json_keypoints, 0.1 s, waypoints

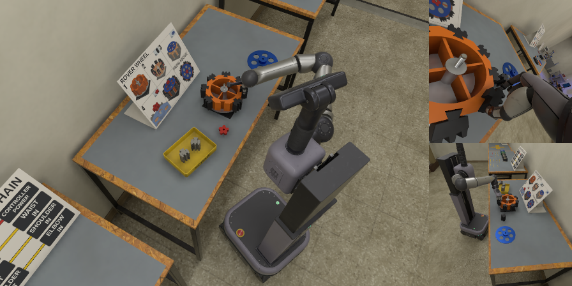R 479 -158 921, 0 1 -100, 71 -71 0, 24, tips 12 13 104, 13 63 105, 5 37 53, -8 36 47. Base. Camera -202 561 2104, 39 -31 -87, -61 -79 1
{"arm": {"points": [479.1, -159.1, 1040.9, 463.7, -142.7, 921.0, 494.9, -174.1, 920.9], "thumb": [11.8, 13.3, 104.2], "index": [12.7, 62.8, 105.1], "middle": [5.2, 37.5, 52.7], "ring": [-8.3, 35.7, 47.2]}, "base": [0.0, 0.0, 0.000]}

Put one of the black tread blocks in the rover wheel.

{"arm": {"points": [479.7, -158.8, 1016.3, 469.9, -147.9, 896.4, 490.2, -168.2, 896.3], "thumb": [14.7, 30.3, 101.2], "index": [14.6, 46.2, 101.4], "ring": [-8.2, 35.0, 48.0]}, "base": [-0.1, 0.1, -0.001]}
